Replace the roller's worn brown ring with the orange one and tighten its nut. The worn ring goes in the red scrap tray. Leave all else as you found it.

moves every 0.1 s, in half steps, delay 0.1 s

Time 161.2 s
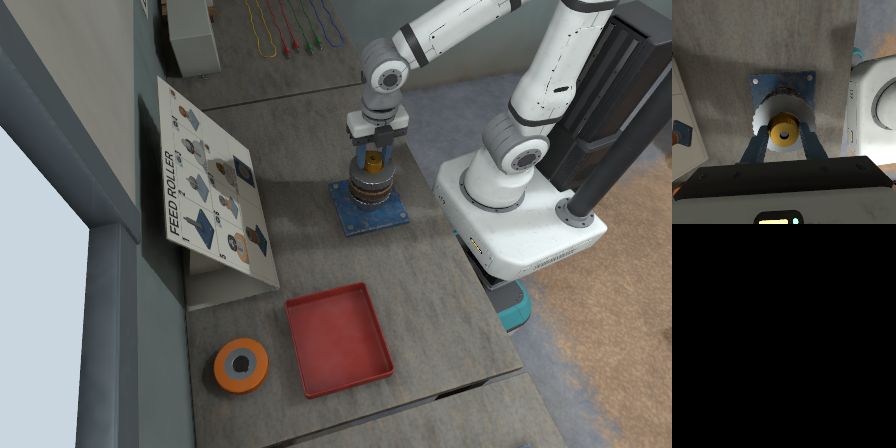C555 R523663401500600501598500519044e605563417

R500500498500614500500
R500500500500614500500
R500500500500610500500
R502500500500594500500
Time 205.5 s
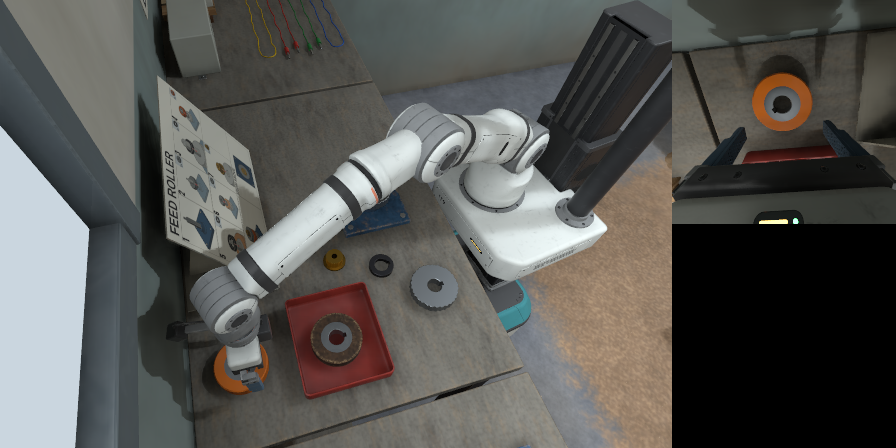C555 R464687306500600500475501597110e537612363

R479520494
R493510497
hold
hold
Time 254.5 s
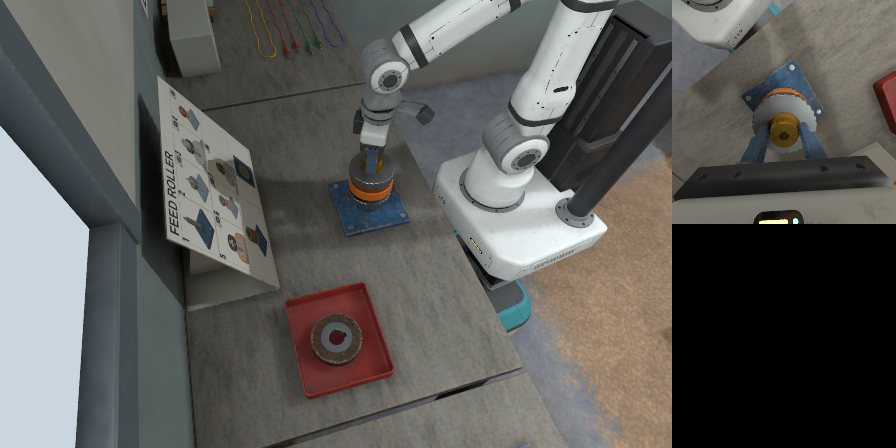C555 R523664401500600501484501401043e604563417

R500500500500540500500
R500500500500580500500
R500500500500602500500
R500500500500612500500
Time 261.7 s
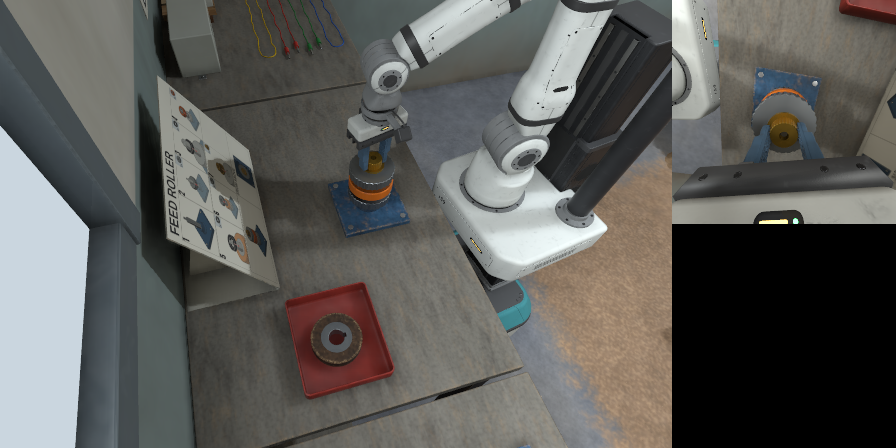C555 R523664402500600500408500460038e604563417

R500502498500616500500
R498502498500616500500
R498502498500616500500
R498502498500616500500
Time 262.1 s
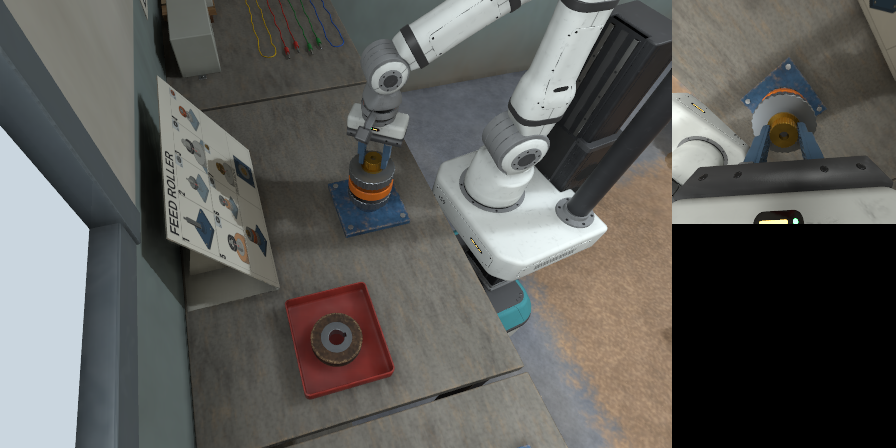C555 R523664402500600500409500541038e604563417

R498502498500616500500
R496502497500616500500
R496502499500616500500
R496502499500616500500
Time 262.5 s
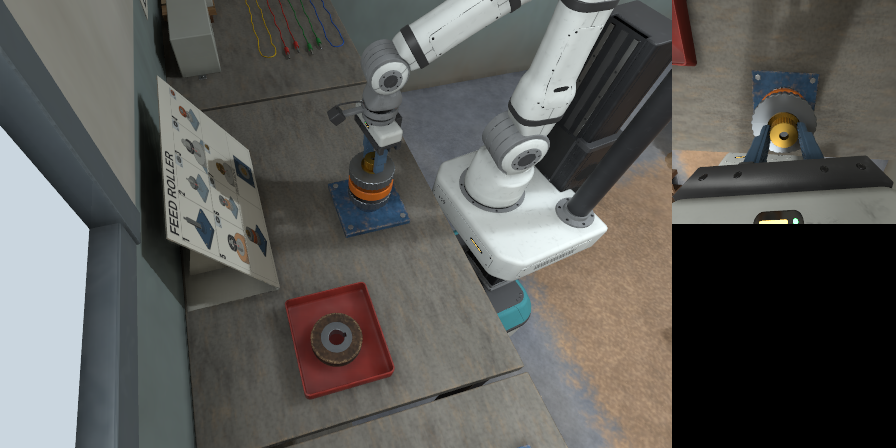C555 R524664401500600500470500595038e604563417

R496504499500616500500
R496502499500616500500
R498502500500616500500
R498502500500616500500
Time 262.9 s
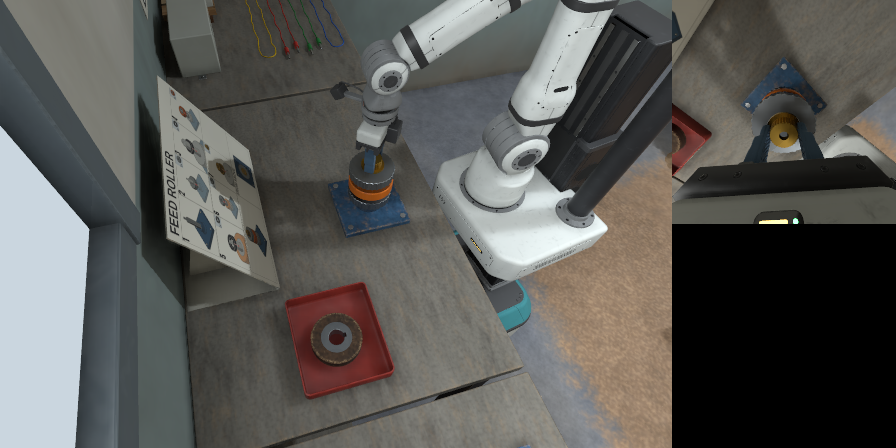C555 R524664401500600500550500586038e604563417

R498502500500616500500
R498502500500616500500
R498502500500616500500
R498504500500616500500
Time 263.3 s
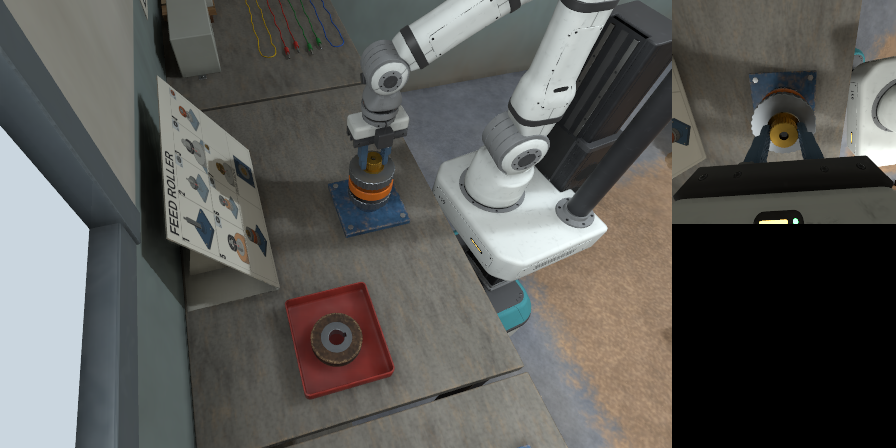C555 R523664401500600500598500521038e604563417

R498504502500618500500
R498504502500618500500
R500502502500612500500
R500502500500596500500
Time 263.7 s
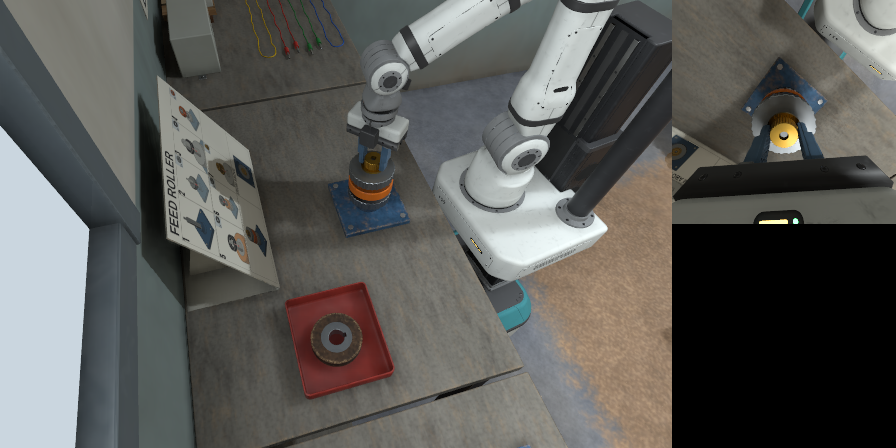C555 R523664401500600500580500441038e604563417

R500502500500574500500
R500502500500544500500
hold
hold
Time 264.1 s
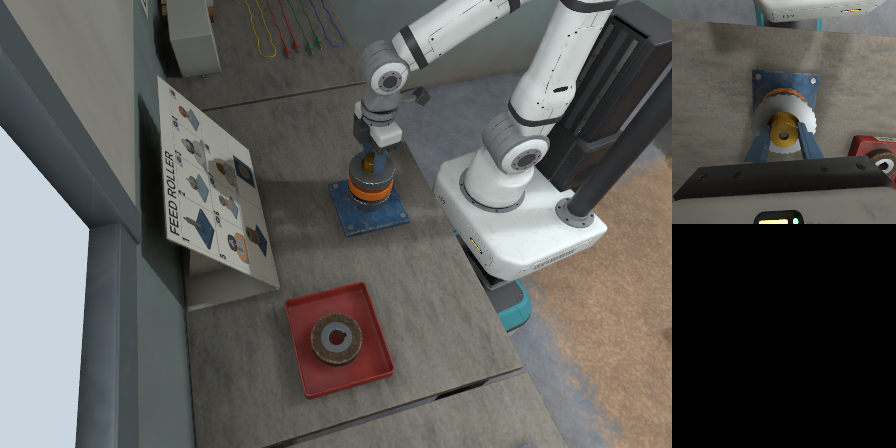C555 R523664401500600500539500408038e604563417

hold
R500502500500478500515
R500502500500452500506
R500502500500422500500
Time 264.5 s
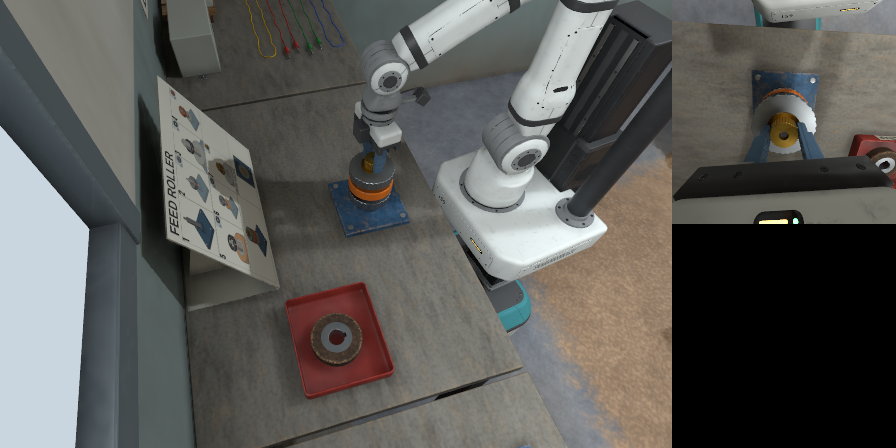C555 R523664401500600500544500410038e604563417

R502502500500400500500
R502502500500390500500
R500502500500388500500
R500502500500388500500
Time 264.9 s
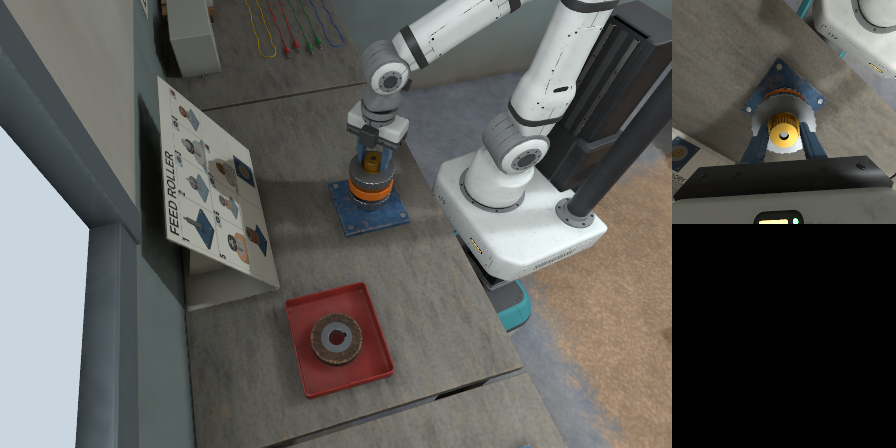C555 R523664401500600500590500457043e604563417

R500502500500388500500
R500502502500386500500
R498502502500386500500
R498504500500388500500
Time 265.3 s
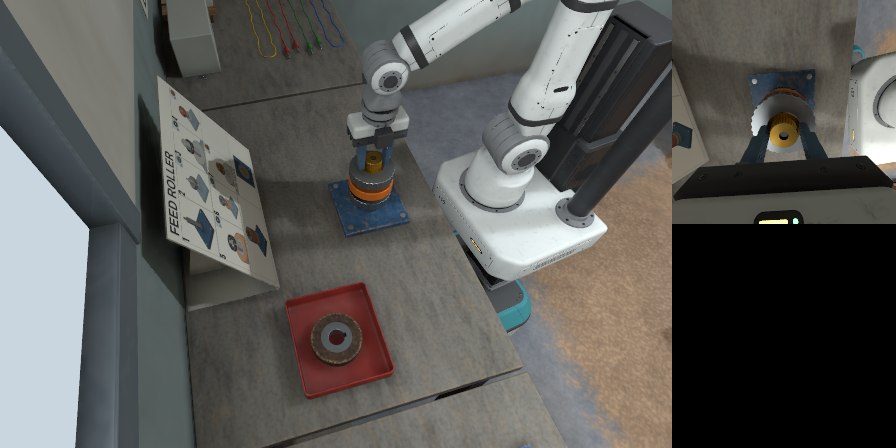C555 R523664401500600500593500537043e604563417

R498504500500388500500
R498504500500386500500
R500504500500386500500
R500504500500388500500
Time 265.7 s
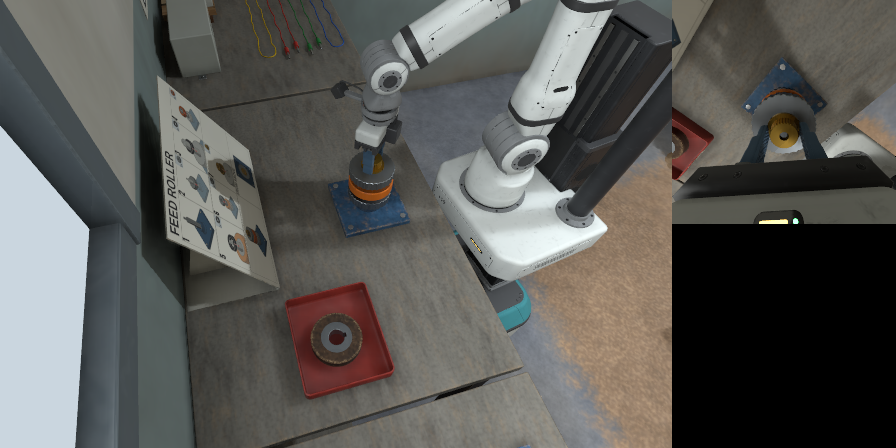C555 R523664401500600500535500594043e604563417

R498504500500388500500
R498504500500388500500
R498504500500388500500
R498504500500386500500
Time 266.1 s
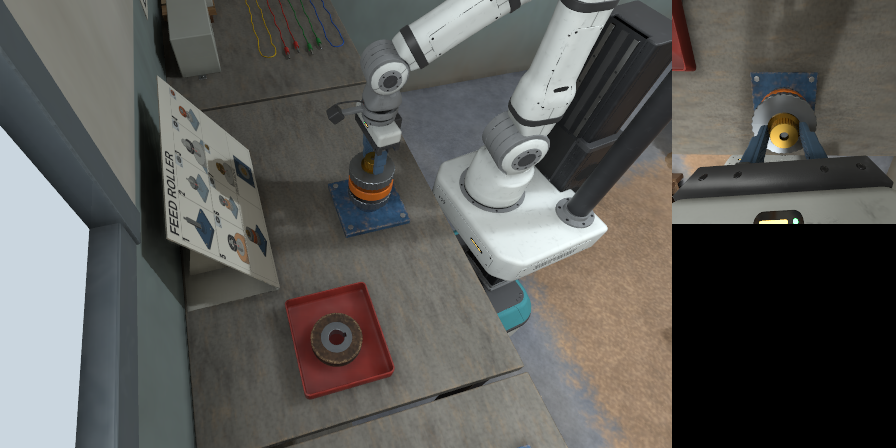C555 R523664401500600499455500589043e604563417

R498504500500386500500
R498504500500388500500
R500504500500388500500
R500504500500388500500
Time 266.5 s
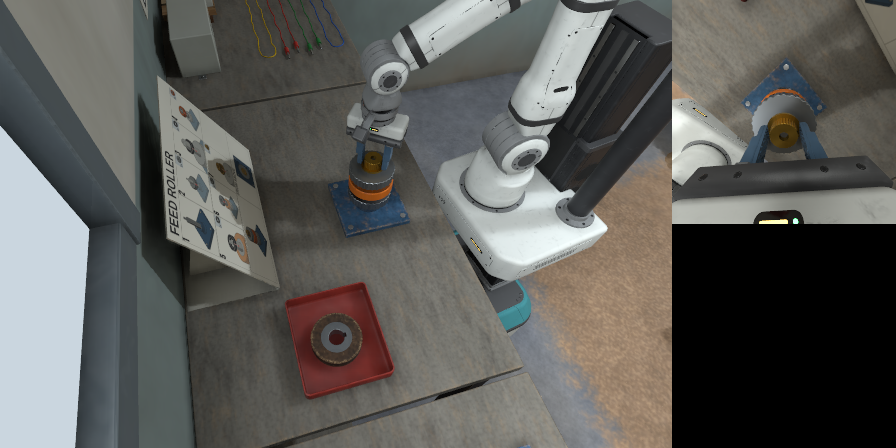C555 R523664401500600500404500527043e604563417

R500504500500390500500
R500504500500410500500
R500506500500438500477
R500506500500488500500
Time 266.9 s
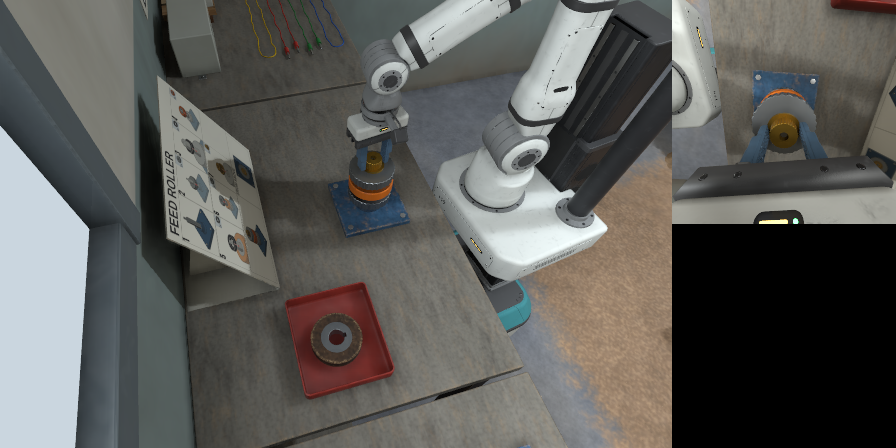C555 R523664401501600500412500453043e604563417

R500506500500536500500
R500506500500576500500
R500506500500600500500
R500506500500612500500
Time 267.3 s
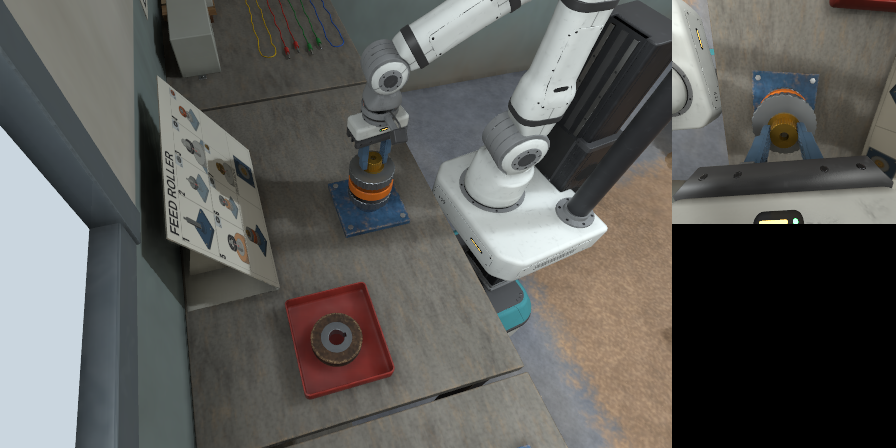C555 R523664401501600500405500468036e604563417

R500506500500616500500
R500506500500616500500
R500506500500616500500
R500506500500616500500
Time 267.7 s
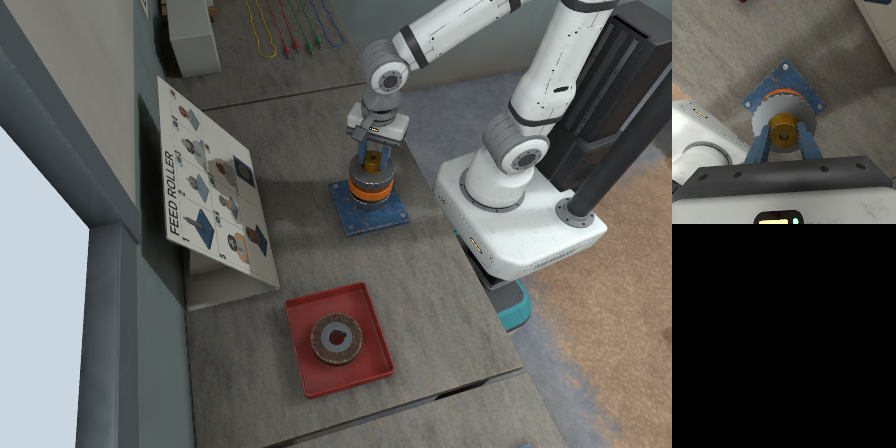C555 R523664401500600499412500547036e604563417

R500506500500614500500
R500506500500614500500
R500506500500616500500
R498504500500616500500
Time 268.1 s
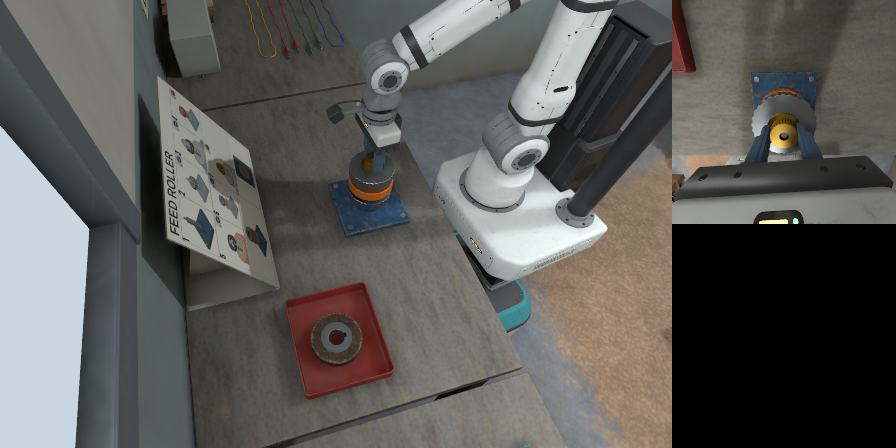C555 R523664401500600500475500597036e604563417

R498504500500614500500
R498504500500614500500
R498504500500616500500
R498504500500616500500
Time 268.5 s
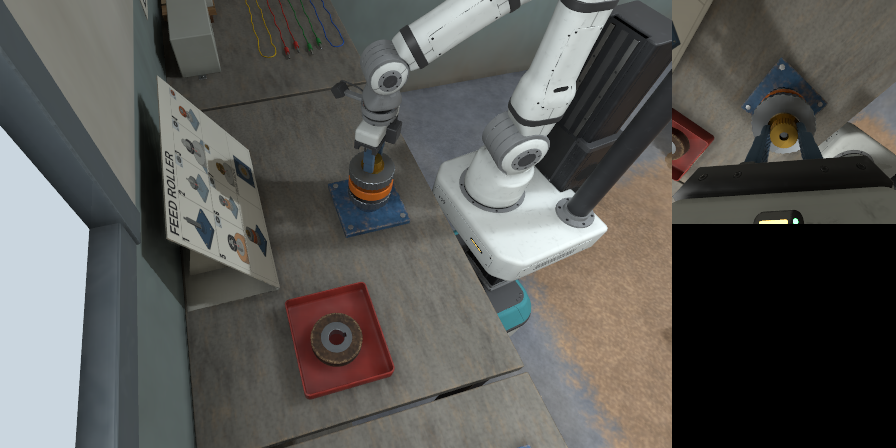C555 R523664401499600500555500584036e604563417

R498504500500616500500
R498504500500616500500
R498504500500614500500
R498504500500614500500
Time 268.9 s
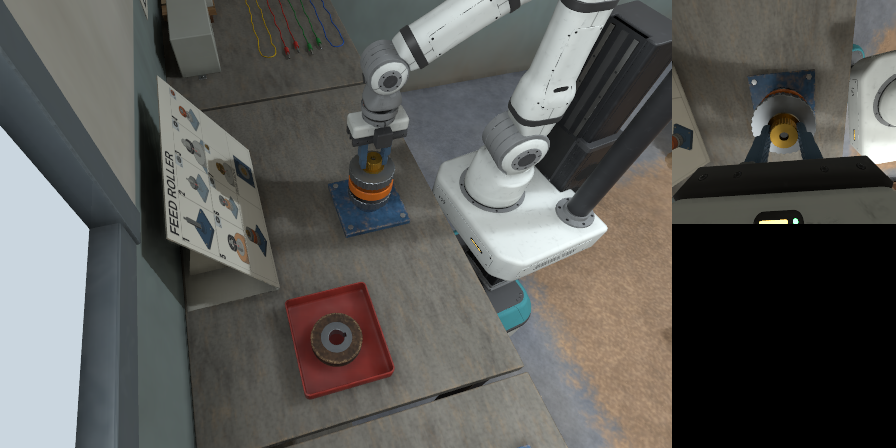C555 R523664401500600500599500516036e604563417

R498504500500616500500
R498504500500616500500
R498504500500612500500
R498504500500592500500
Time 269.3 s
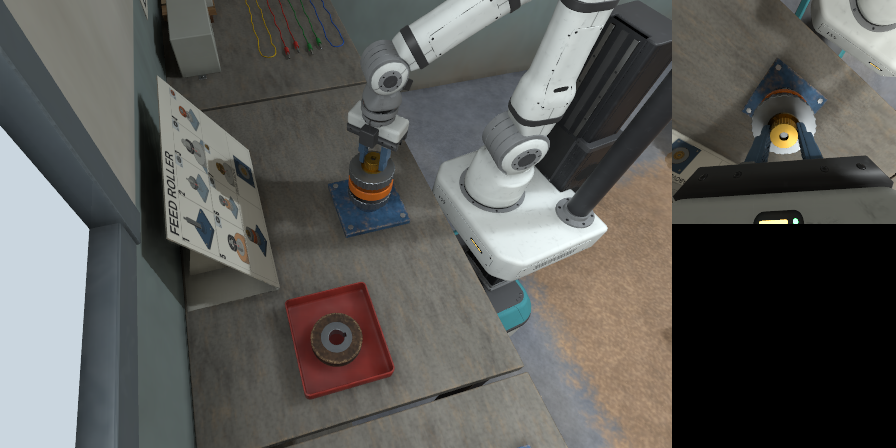C555 R523664401500600501578500438036e604563417

R498504500500568500500
R498504500500538500500
hold
hold
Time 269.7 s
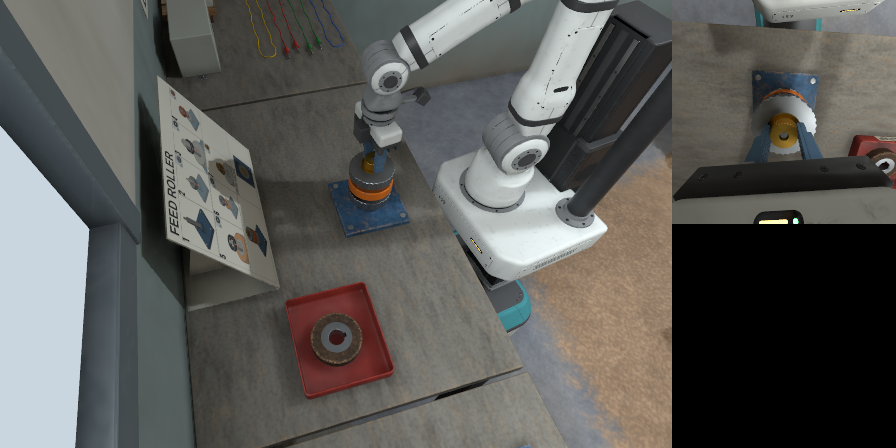C555 R523664401500600501539500408036e604563417

R500500500500500500500
hold
hold
hold
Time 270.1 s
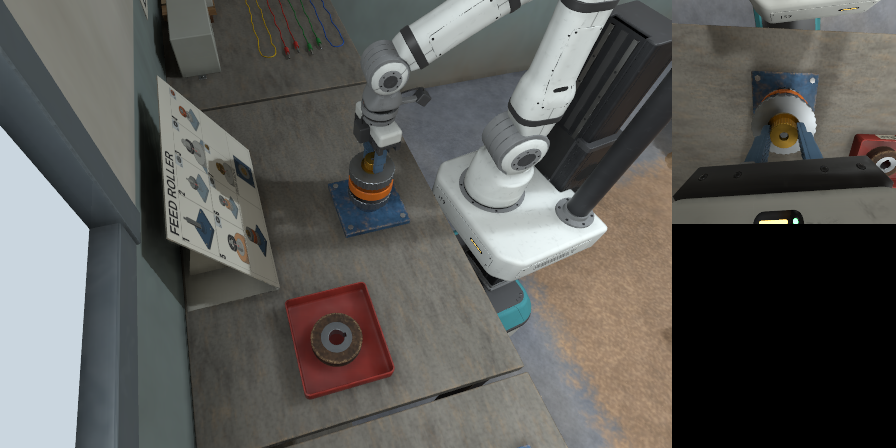C555 R523664401500600501539500408036e604563417

R498502500500482500514
R498504500500458500508
R498504500500430500500
R500504500500408500500
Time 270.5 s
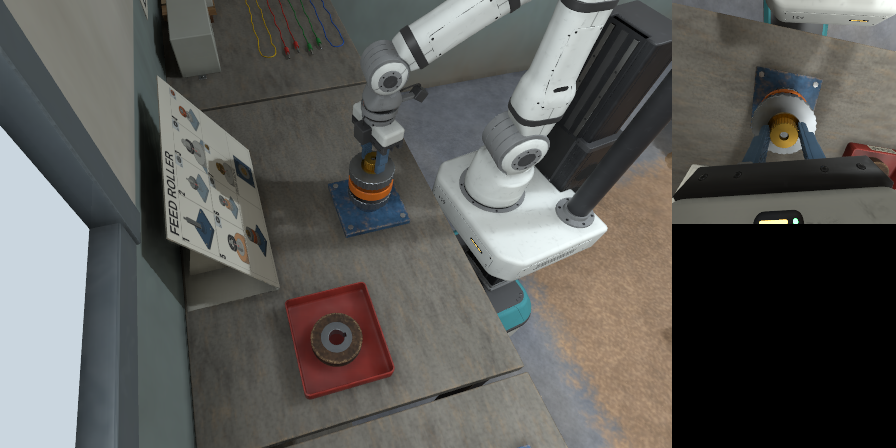C555 R523664401500600501556500417043e604563417

R502504500500400500500
R500504500500398500500
R500504500500398500500
R500504502500398500500
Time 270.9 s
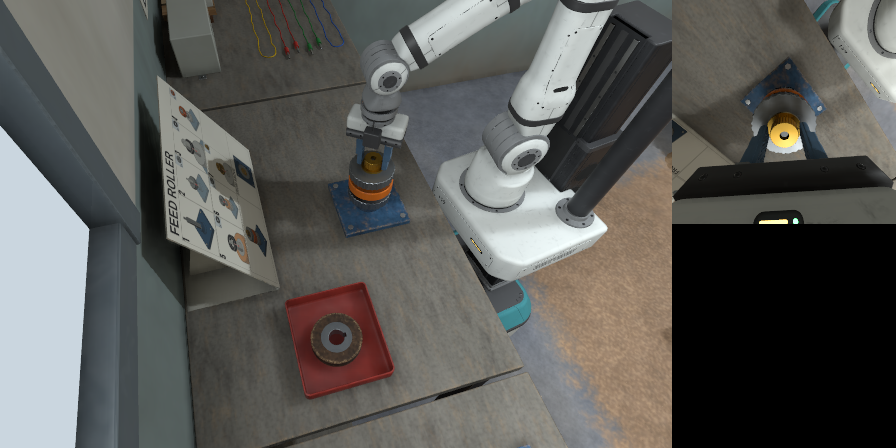C555 R523664401500600500597500476044e604563417

R500504502500398500500
R500504502500396500500
R500504502500396500500
R500504502500398500500
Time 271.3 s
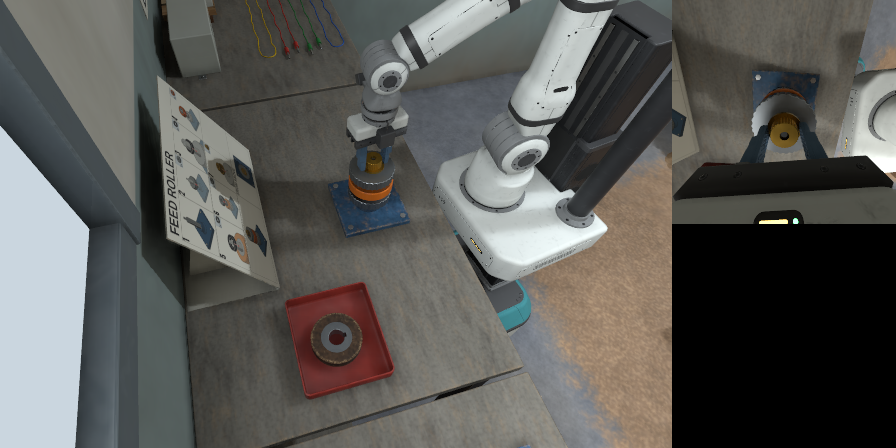C555 R523664401500600500587500549044e604563417

R500504502500398500500
R498504500500402500500
R498506500500418500500
R498506500500444500476
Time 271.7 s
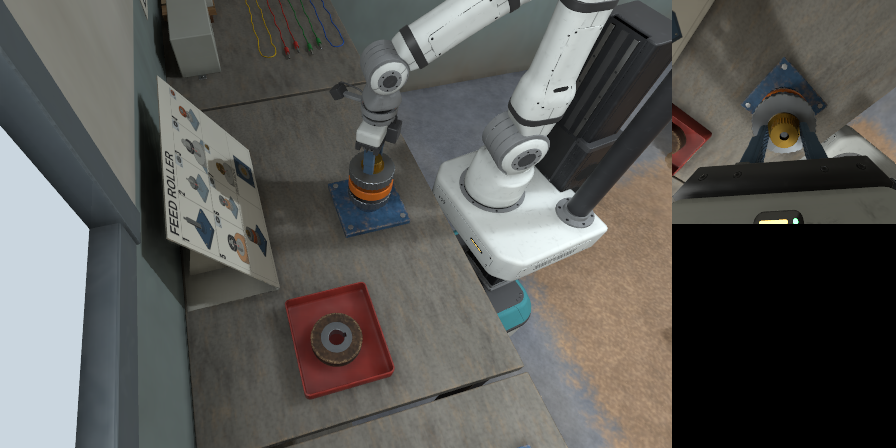C555 R523664401500600500534500594044e604563417

R498506500500488500500
R498506500500532500500
R498506500500568500500
R498506500500590500500
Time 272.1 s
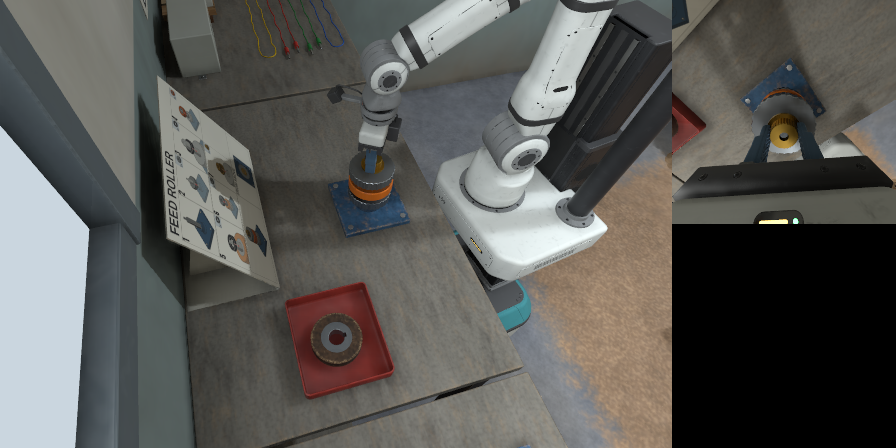C555 R523664401500600500535500594037e604563417

R498506500500602500500
R498506498500604500500
R498506498500604500500
R498504498500604500500
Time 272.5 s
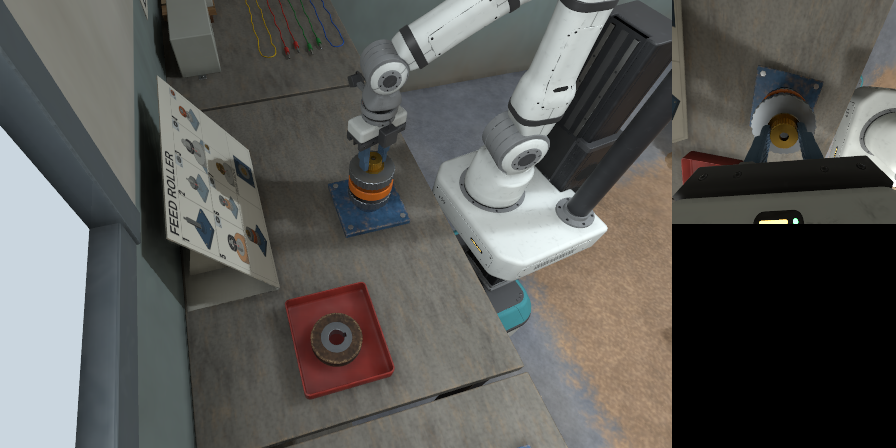C555 R523664401500600500588500547037e604563417

R498504498500604500500
R498504498500604500500
R498504498500602500500
R498504498500602500500
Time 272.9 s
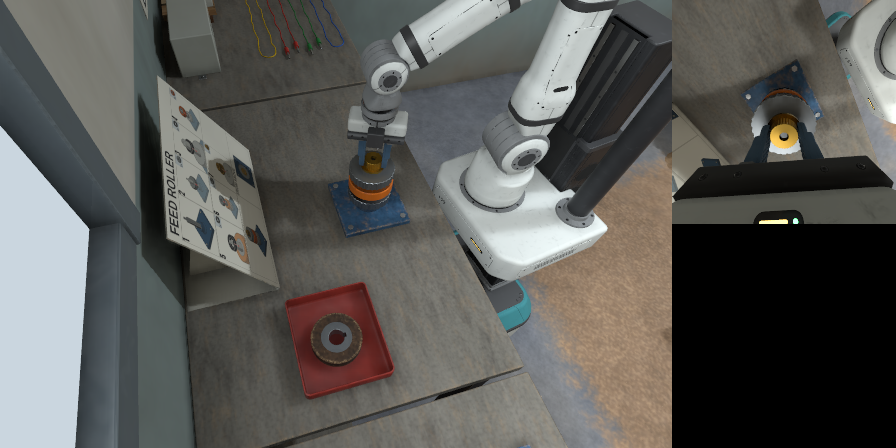C555 R523664401500600500597500475037e604563417

R498504500500604500500
R498504500500600500500
R498504500500582500500
R496504499500562500500
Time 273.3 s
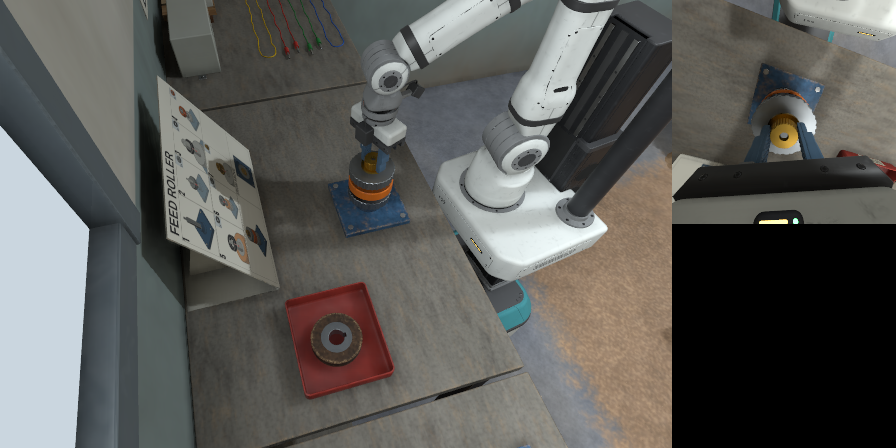C555 R523664401500600500556500417037e604563417

R496504499500534500500
hold
R496504499500504500500
hold
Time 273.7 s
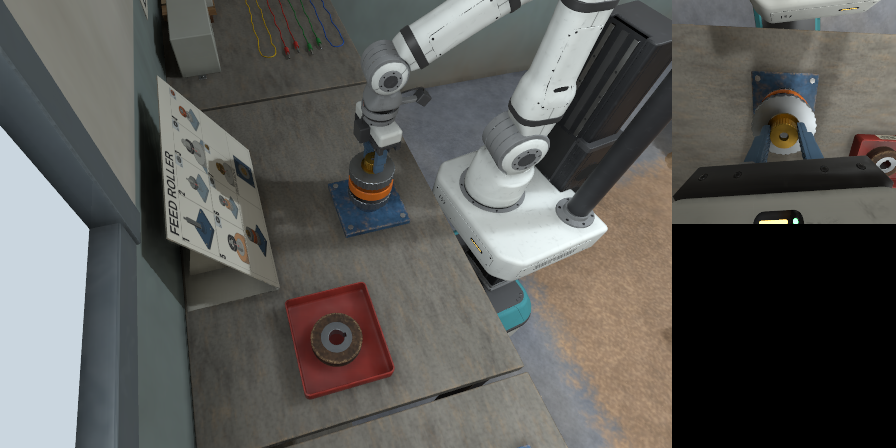C555 R523664401500600500538500408037e604563417

hold
R498500500500500500500
hold
hold
hold
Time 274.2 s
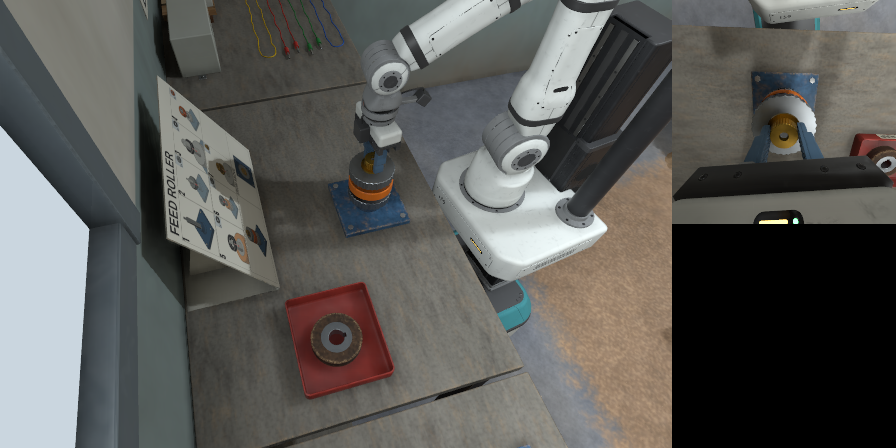C555 R523664401500600501538500407037e604563417

R500500500
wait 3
R500500500500496500514
R498502500500478500507
R498504500500454500500
